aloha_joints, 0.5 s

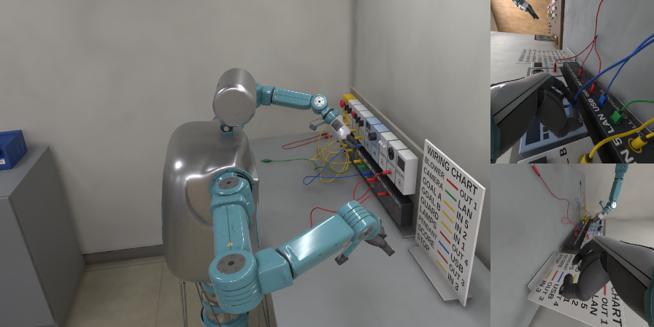R joints 106 98 -90 124 118 -48 -87, 441 -341 229, 67 0 -74, -1 100 0, 15, tips 17 26 106, 17 68 108, 6 43 74. L joints 120 71 -120 95 135 -35 -105, 580 337 181, 67 0 -74, -1 100 -1, 5, tips 17 -32 107, 20 -60 109, 7 -45 62. Torso joints 272. Base. Camera 70 -1213 921, 4 90 -44, 99 -9 -9
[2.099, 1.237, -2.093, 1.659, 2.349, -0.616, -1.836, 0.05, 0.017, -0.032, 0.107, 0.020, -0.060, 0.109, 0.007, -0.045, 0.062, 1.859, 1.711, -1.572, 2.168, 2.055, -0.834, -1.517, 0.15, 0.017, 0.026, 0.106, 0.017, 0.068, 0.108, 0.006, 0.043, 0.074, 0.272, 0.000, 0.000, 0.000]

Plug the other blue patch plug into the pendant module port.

[2.067, 1.205, -2.066, 1.602, 2.403, -0.644, -1.852, 0.00, 0.018, -0.040, 0.103, 0.020, -0.051, 0.104, 0.007, -0.045, 0.062, 1.858, 1.710, -1.572, 2.166, 2.056, -0.834, -1.518, 0.15, 0.017, 0.026, 0.106, 0.017, 0.068, 0.108, 0.006, 0.043, 0.073, 0.272, 0.000, 0.000, 0.000]
